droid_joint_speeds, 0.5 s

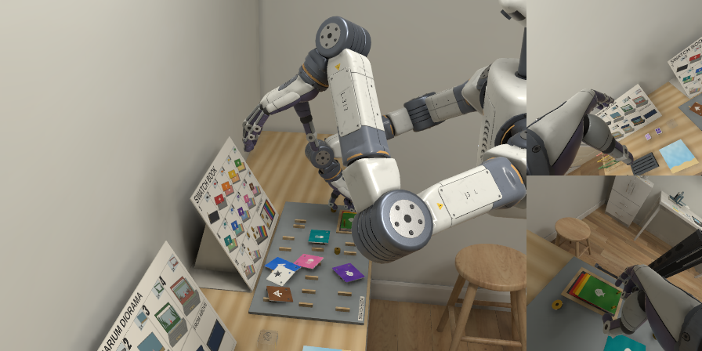R joints 43 50 -63 77 68 -105 -153, 435 -419 68, 11 -18 -98, -99 -1 -11, 37, tips 15 11 117, 15 83 118, 6 43 73, -9 40 65, -21 39 59. L joints 81 45 -36 111 65 -115 46, 517 247 549, 0 0 -100, -100 0 0, 96, tips 15 12 123, 21 -106 124, 4 -106 125, -13 -107 122, -28 -104 102. Torso joints 832. Base. Camera 329 1364 1015, 18 -89 -42, -98 -19 -2

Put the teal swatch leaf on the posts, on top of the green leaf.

[0.43, -0.47, -0.40, -0.70, 0.35, -0.01, -0.24, 0.59, 0.000, 0.000, 0.000, 0.000, 0.000, 0.000, 0.000, 0.000, 0.000, 0.000, 0.000, 0.000, 0.000, 0.000, 0.000, 0.00, 0.00, 0.00, 0.01, 0.01, -0.01, 0.01, 0.00, 0.000, 0.000, 0.000, 0.000, 0.000, 0.000, 0.000, 0.000, 0.000, 0.000, 0.000, 0.000, 0.000, 0.000, 0.000, 0.000, 0.000, 0.000, 0.000]
